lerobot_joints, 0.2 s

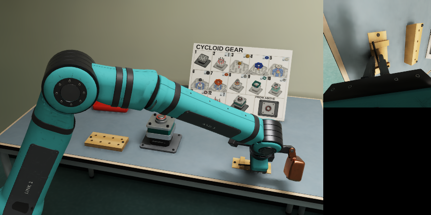R joints 71 22 96 34 57 0, 422 -725 21, 50 1 -87, 87 1 50, 13. Camera -499 -557 749, 86 14 -49, 15 -99 -1
{"j1.pos": 71.0, "j2.pos": 21.5, "j3.pos": 96.3, "j4.pos": 34.5, "j5.pos": 57.2, "j6.pos": 0.3, "grip.pos": 12}

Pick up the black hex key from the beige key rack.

{"j1.pos": 70.9, "j2.pos": 21.6, "j3.pos": 96.3, "j4.pos": 34.4, "j5.pos": 57.2, "j6.pos": 0.4, "grip.pos": 15}
